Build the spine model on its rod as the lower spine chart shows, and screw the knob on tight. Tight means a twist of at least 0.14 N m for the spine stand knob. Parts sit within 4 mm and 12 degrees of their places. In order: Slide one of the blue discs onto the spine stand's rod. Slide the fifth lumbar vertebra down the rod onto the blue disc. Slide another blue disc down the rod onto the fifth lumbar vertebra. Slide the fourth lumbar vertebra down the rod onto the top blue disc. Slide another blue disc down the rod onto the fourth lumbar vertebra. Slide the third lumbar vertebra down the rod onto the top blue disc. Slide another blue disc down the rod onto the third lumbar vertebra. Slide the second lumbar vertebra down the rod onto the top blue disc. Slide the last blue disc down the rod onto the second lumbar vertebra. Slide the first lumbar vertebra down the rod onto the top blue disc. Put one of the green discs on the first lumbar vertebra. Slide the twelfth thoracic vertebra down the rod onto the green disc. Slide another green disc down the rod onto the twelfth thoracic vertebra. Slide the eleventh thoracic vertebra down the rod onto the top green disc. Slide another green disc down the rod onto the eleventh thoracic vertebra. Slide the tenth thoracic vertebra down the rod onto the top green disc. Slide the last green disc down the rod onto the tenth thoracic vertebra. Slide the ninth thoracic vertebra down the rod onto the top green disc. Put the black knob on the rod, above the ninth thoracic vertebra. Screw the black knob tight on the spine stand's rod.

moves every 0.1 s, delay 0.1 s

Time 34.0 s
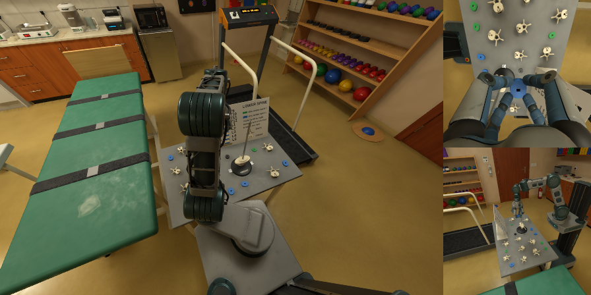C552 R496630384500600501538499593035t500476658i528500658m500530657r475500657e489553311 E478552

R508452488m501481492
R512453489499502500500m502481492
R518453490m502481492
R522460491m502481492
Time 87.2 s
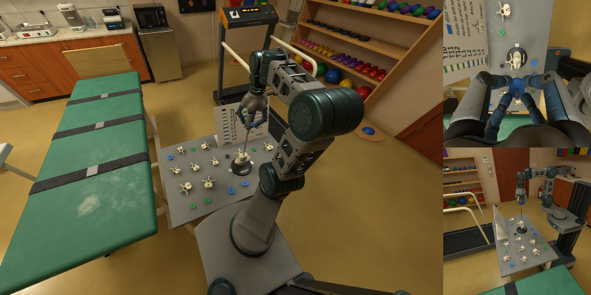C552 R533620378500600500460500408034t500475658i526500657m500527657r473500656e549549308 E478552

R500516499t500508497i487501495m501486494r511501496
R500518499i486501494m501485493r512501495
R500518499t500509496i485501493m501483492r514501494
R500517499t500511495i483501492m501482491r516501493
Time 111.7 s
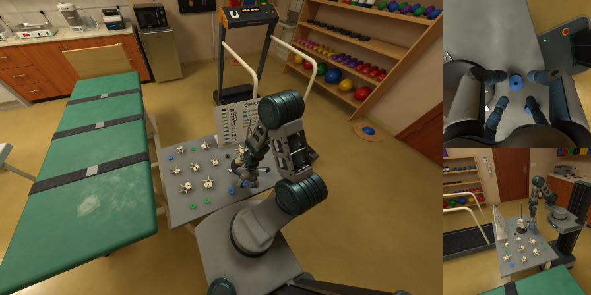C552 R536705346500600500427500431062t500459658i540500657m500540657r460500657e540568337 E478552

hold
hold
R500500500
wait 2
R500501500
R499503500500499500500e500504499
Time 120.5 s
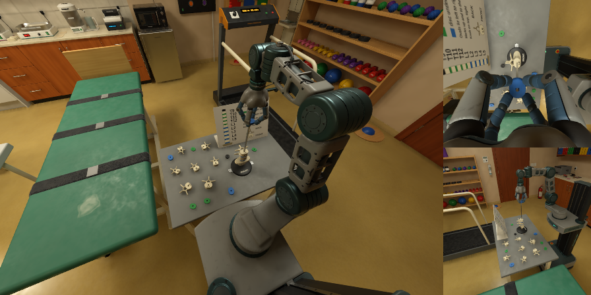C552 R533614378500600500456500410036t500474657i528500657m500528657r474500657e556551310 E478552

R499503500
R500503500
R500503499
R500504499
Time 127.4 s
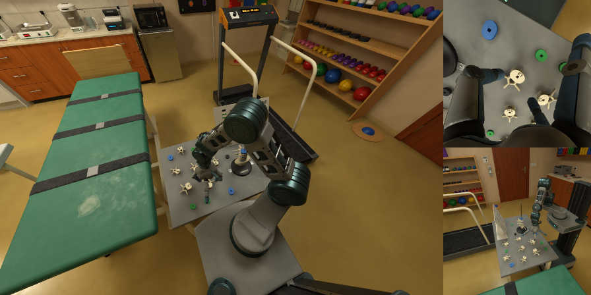C552 R480696343501600499400501498072t500454657i624500638m500545657r376500638e513570325 E478552

R500508500
R500503500
hold
hold
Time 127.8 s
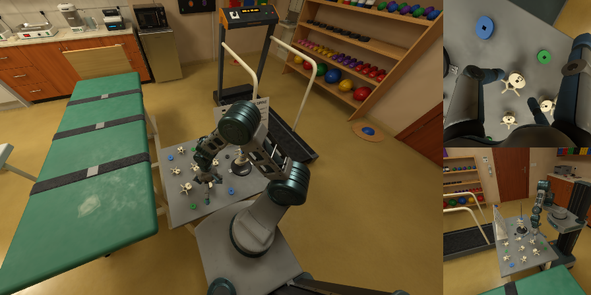C552 R480699343500600500400500498072t500454657i624500638m500545657r376500638e512571326 E478552

hold
R500503500
R500506500
R499510501
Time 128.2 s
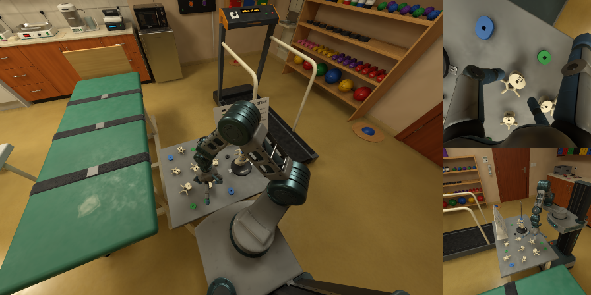C552 R480701343500600499400500498072t500454657i624500638m500545657r376500638e511572327 E478552

R498513501501501500500
R499516501
R499517500500501500500
R500516500
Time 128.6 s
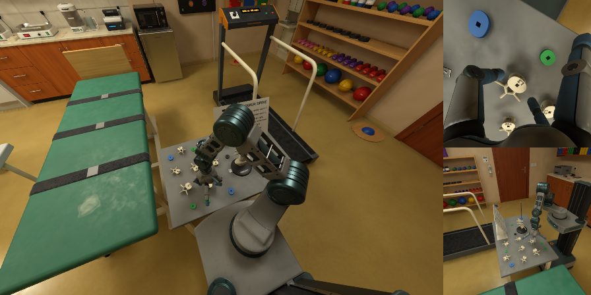C552 R480706344501600500400501499072t500454657i624500638m500545657r376500638e507576329 E478552

R501514500
R500510501500501501500
R500506501
hold
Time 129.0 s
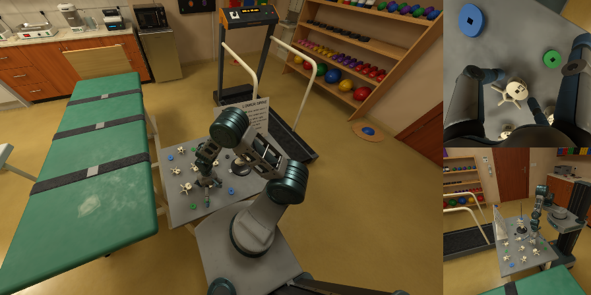C552 R480711344500600500400500500072t500454657i624500638m500545657r376500638e505580330 E478552

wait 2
Rt500504500m500495500
hold
Rt500504500
Rt500504500m500496500
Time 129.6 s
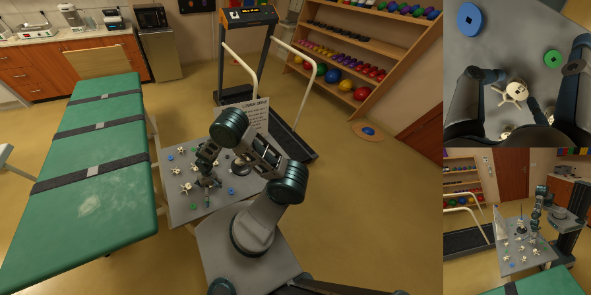C552 R480711344500600500400500500065t500458657i624500638m500541657r376500638e505580330 E478552

Rt500504500m500496500
Rt500504500m500496500
Rt500504500m500496500
Rt500504500m500496500
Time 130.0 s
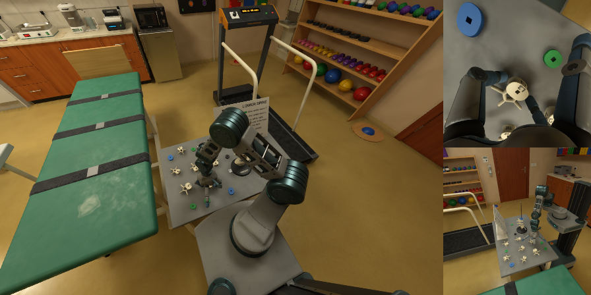C552 R480711344500600500400500500056t500462657i624500638m500537657r376500638e505580330 E478552

Rt500504500m500496500
Rt500504500m500496500
Rt500504500m500496500
Rt500504500m500496500
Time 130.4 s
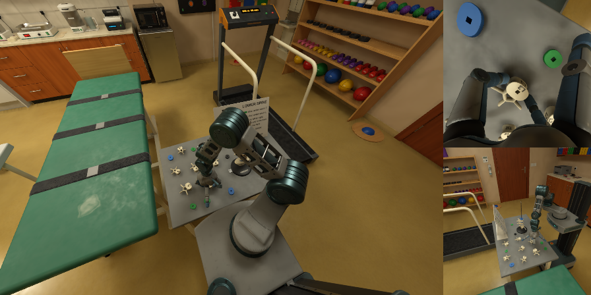C552 R480711344500600500400500500045t500468657i624500638m500532657r376500638e505580330 E478552

Rt500499500m500499500
Rt500504498i499500501m500493497r501500501
Rt500508496i496500504m500486494r504500504
Rt500512495i493500506m500482492r507500506
Rt500511496i493500506m500483493r507500506
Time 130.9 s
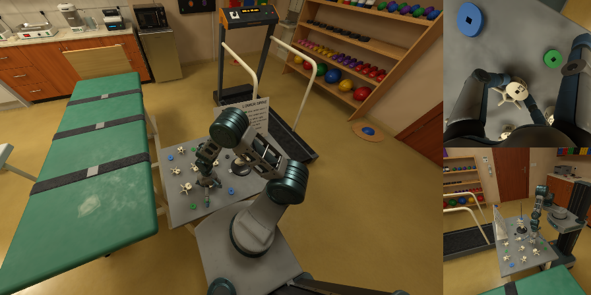C552 R480711344500600500400500500043t500469656i622500640m500530657r378500640e505580330 E478552

Ri493500506r507500506
Ri493500505r507500505
Ri493500505r507500505
Ri494500504r506500504
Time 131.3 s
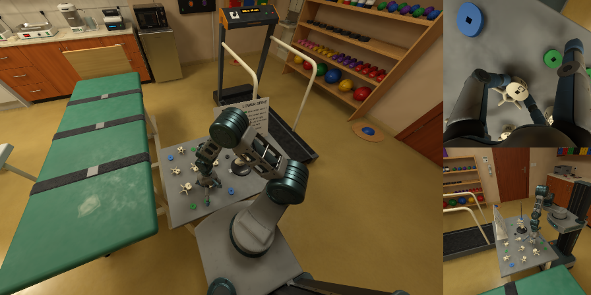C552 R480711344500600500400500500042t500469656i613500647m500530656r387500647e505580330 E478552

Ri493500504r507500504
hold
Ri494500504r506500503
Ri494500503r506500503
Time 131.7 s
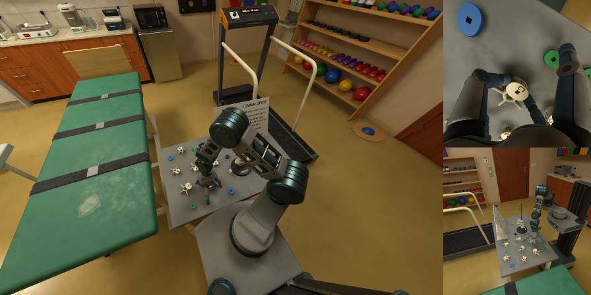C552 R480711344500600500400500500042t500469656i606500652m500530656r394500652e505580330 E478552

Rr506500503
Ri498500501r506500503
R500499500i497500501
R500495499i496500502
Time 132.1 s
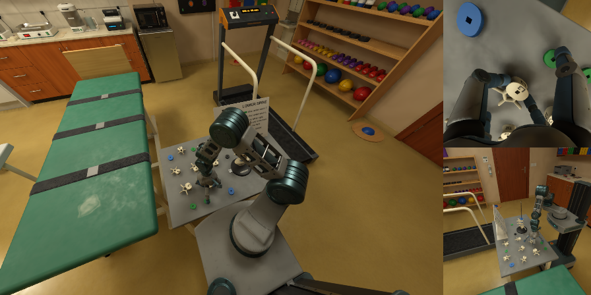C552 R480711344500600500400500500042t500469656i601500654m500530656r401500655e505580330 E478552

R500489499
R500479499
R499469500e517480490
R500458500500499500500e525474486
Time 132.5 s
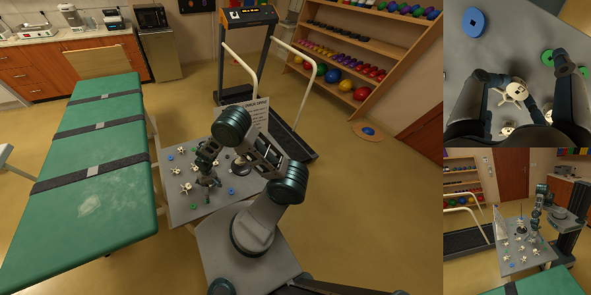C552 R480705343500600500400500500042t500470656i597500656m500530656r402500656e510574327 E478552

R500451499500497500500
R501448500500496499500
R502448501500496499500
R504448502500496499500
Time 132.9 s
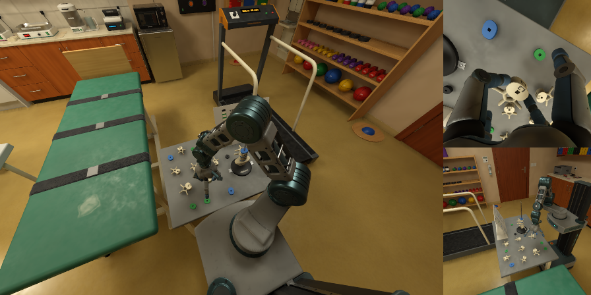C552 R480684343500600500400500496042t500470656i597500656m500530656r402500656e522561321 E478552

R505448502499496499500
R505448503499496500500
R505448505500496500500
R507448505500496499500
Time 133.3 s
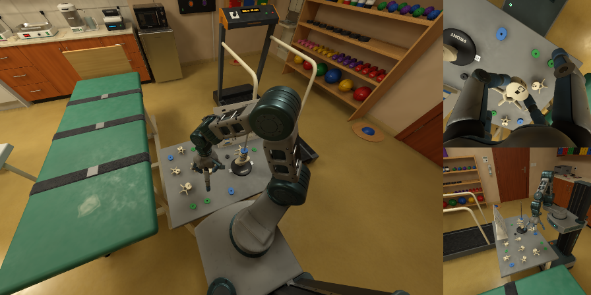C552 R482662344499600500400499490042t500470656i597500656m500530656r402500656e535554314 E478552

R507447505500496499500
R508447506500496499500
R510447507499496499500
R511448508499496499500
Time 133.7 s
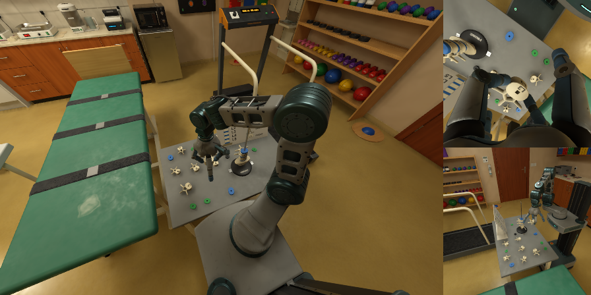C552 R486637347500600500401500484042t500470656i597500656m500530656r402500656e544550310 E478552

R512449510500496499500
R516451512500496500500
R520453514500497500500
R523456517500497499500
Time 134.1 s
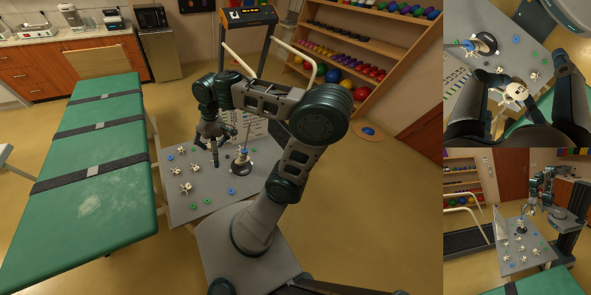C552 R492619351499600500402499479042t500470656i597500656m500530656r402500656e550549307 E478552

R525459520500496499500
R530463522500496499500
R535466524500496499500
R538472527500496500500
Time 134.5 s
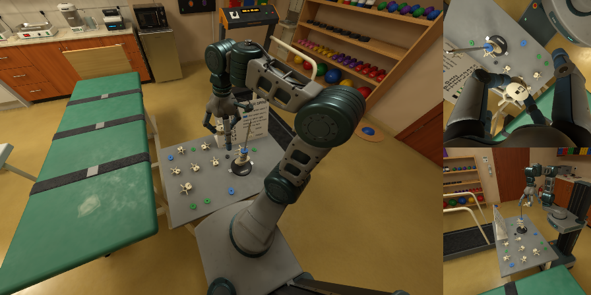C552 R504602359500600500404500474042t500470656i597500656m500530656r402500656e552549306 E478552

R540478530500496499500
R543485531500496499500
R544493531500497499500e504504513
R541508528500498499500e507505511
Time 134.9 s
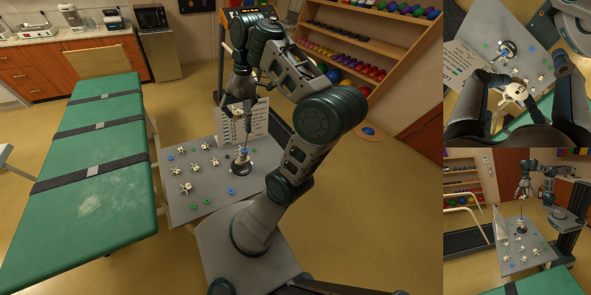C552 R521594370499600500405499468042t500470656i597500656m500530656r402500656e552550309 E478552

R535522523
R521529514
R509528507
R503521502
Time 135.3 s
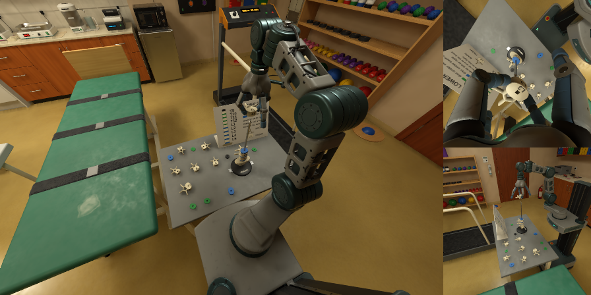C552 R532602378500600499406500467042t500470656i597500656m500530656r402500656e555551311 E478552

R501513501
hold
R500501500
hold
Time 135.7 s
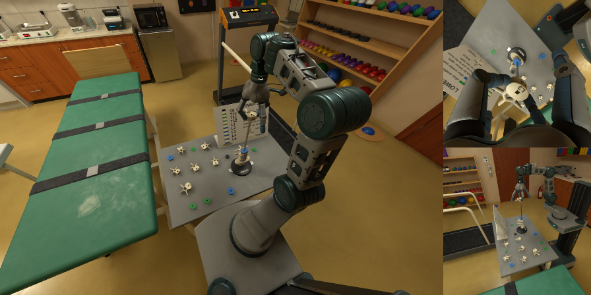C552 R533607378500600500406500467042t500470656i597500656m500530656r402500656e555551310 E478552

hold
R500500500
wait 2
R499501500
R498502500
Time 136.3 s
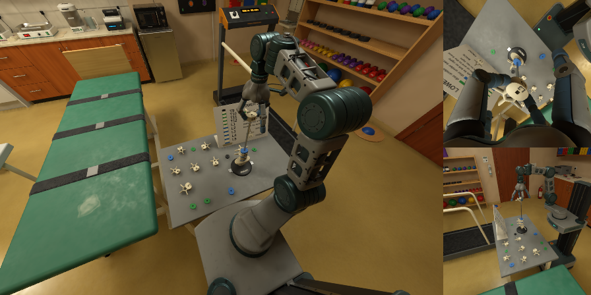C552 R533607378500600500406500467042t500470656i597500656m500530656r402500656e556551310 E478552

R498502500
R499502500e497498498
R500502500
R500502500500500500500
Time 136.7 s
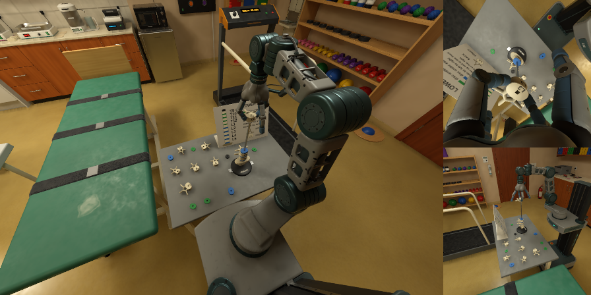C552 R532608378500600500406500467042t500470656i597500656m500530656r402500656e555551310 E478552

R500502500
hold
R500502500
R500502500
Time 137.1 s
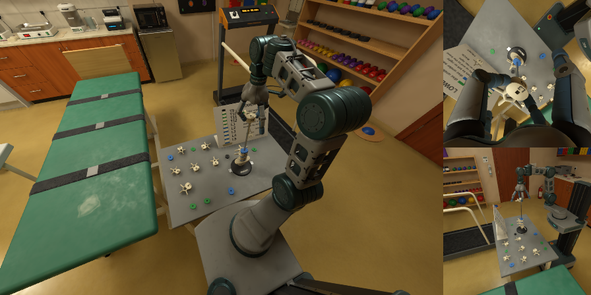C552 R532609378500600500406500467042t500470656i597500656m500530656r402500656e555551310 E478552

R501502500
R500502500
hold
hold
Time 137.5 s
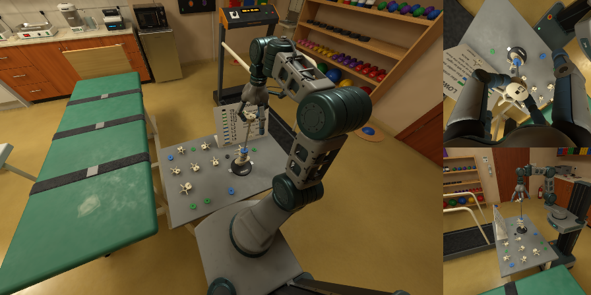C552 R533610378500600500406500467042t500470656i597500656m500530656r402500656e555551310 E478552

hold
R500502499
R500503499
R500504500
R500504500
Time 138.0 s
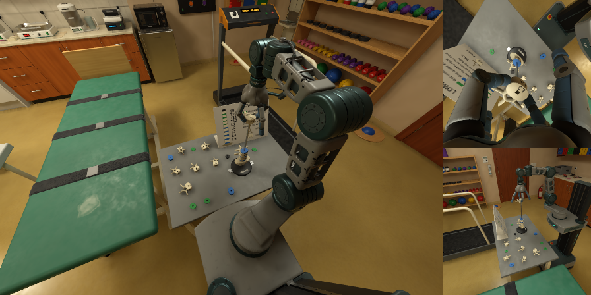C552 R533611378500600500406500467042t500470656i597500656m500530656r402500656e555551310 E478552

R500504500
R500503500
R500504500
R500504500
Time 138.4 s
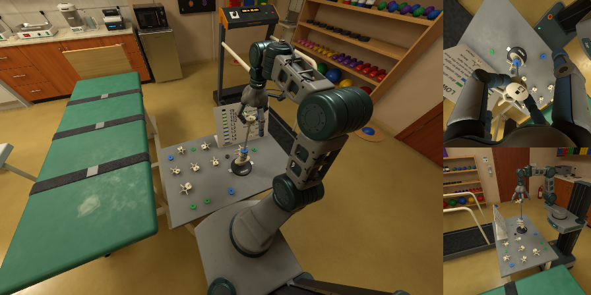C552 R533612378500600500406500467042t500470656i597500656m500530656r402500656e555551310 E478552

R500504500
R500503500
R500503500
R500503499t500509497m500483493
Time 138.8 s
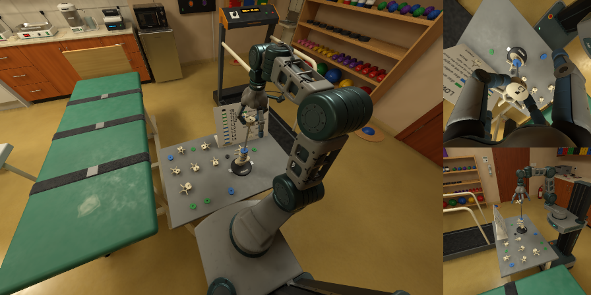C552 R533614378500600500406500467042t500470656i597500656m500530656r402500656e555551310 E478552

R500504499
R500503500
R500503500
R500503500
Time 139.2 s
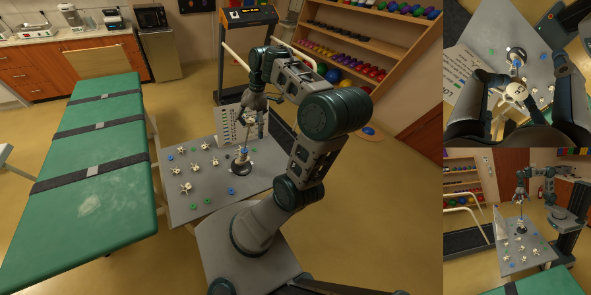C552 R533615378500600500406500467042t500469656i597500656m500530656r402500656e555551310 E478552

R500502500
hold
hold
R500502500
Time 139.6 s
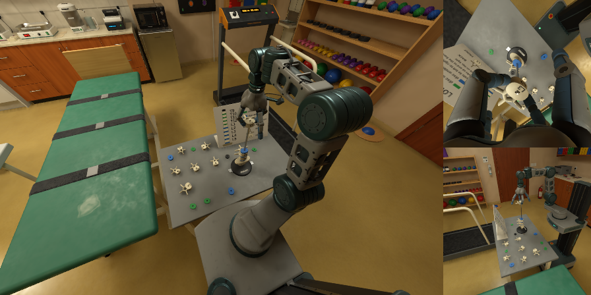C552 R533616378500600500406500467042t500469656i597500656m500530656r402500656e555551310 E478552

R500505500
R500509500
R500512500
R501515500
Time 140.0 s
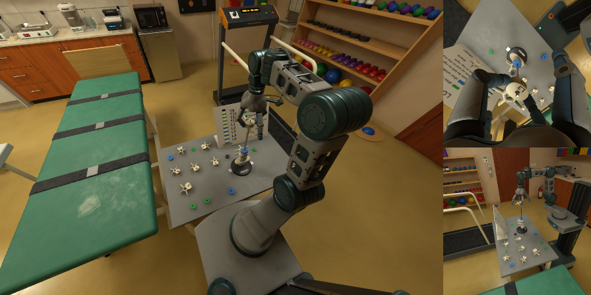C552 R533619378500600500406500467042t500469656i597500656m500530656r402500656e555551310 E478552

R501517500
R500518500
R500518500
R500516500
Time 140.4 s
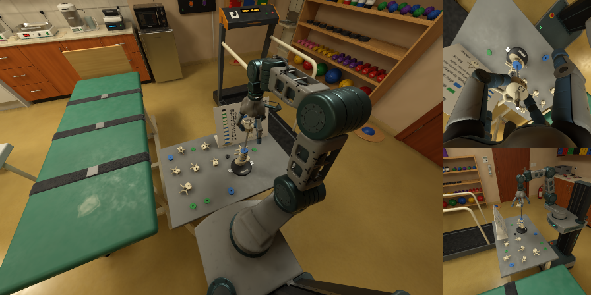C552 R533626378500600500406500467042t500469656i597500656m500530656r402500656e555551311 E478552

R500513500
R500509499
R500505500
hold
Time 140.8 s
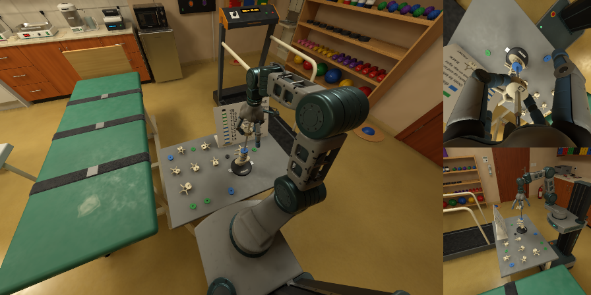C552 R533631378500600500406500467042t500469656i597500656m500530656r402500656e555551311 E478552

R500500500
hold
hold
Rt500506499m500486495
Rt500492504i499500500m500505503r502500501
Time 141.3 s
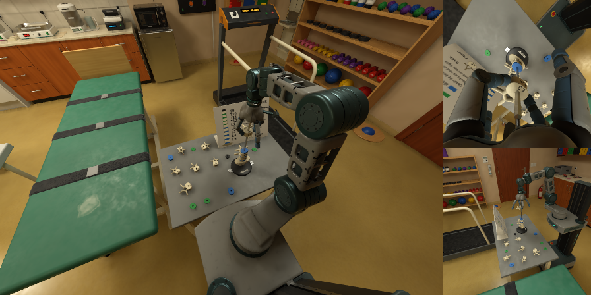C552 R533631378500600500406500467042t500469656i597500656m500530656r402500656e555551311 E478552

Rt500466507i498500501m500534507r503500501
Rt500452504i497500501m500550504r504500501
Rt500454498m500549500r503500501
Rt500471495m500534496
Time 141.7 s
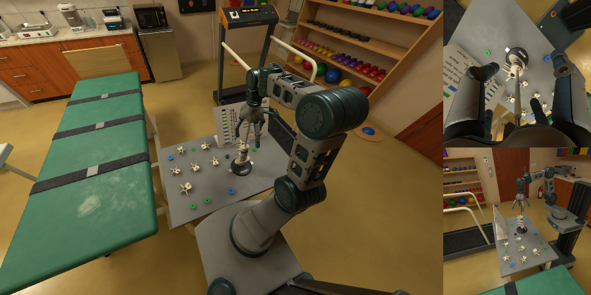C552 R533631378500600500406500467130t500424662i594500657m500572663r406500657e555551311 E478552

Rt500483495m500521495
hold
hold
R500494500t500511500i488500500m500491499r513500500
